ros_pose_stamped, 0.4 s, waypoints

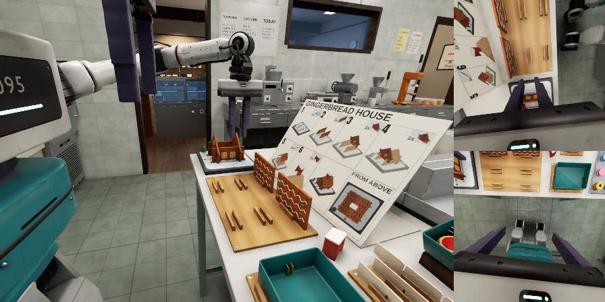R 303 36 1173, 0 0 -100, 0 -100 0, 128. L 523 318 1022, 0 0 -100, -99 -13 0, 28. Camera 382 -320 1193, 15 93 -33, 99 -16 2
right_pose: {position: {x: 0.3028, y: 0.0355, z: 1.1727}, orientation: {x: 1.000, y: 0.000, z: 0.000, w: 0.000}}
right_gripper: {position: 0.1280}
left_pose: {position: {x: 0.5228, y: 0.3179, z: 1.0222}, orientation: {x: 0.750, y: -0.661, z: -0.002, w: 0.001}}
left_gripper: {position: 0.0278}

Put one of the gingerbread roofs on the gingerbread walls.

right_pose: {position: {x: 0.3027, y: 0.0356, z: 1.1727}, orientation: {x: 1.000, y: 0.000, z: 0.000, w: 0.000}}
left_pose: {position: {x: 0.5853, y: 0.1726, z: 1.0102}, orientation: {x: 0.749, y: -0.662, z: 0.001, w: -0.001}}
